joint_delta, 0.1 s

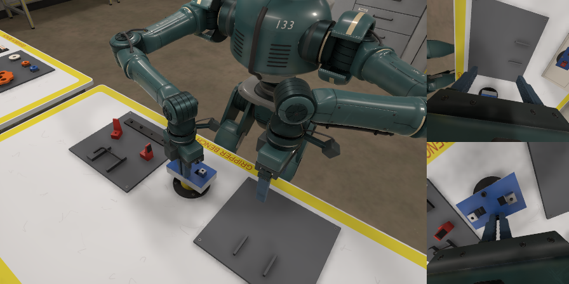R joints 82 15 -89 88 -98 88 -92, 457 -4 879, 0 0 -100, 25 97 0, 8. L joints 96 53 -88 110 -84 95 -33, 429 225 982, 1 0 -100, 100 0 1, 85. Torso joints 364. Base. Camera 825 345 1459, -60 -42 -68, -59 80 3

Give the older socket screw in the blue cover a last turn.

R500500501500500500510492
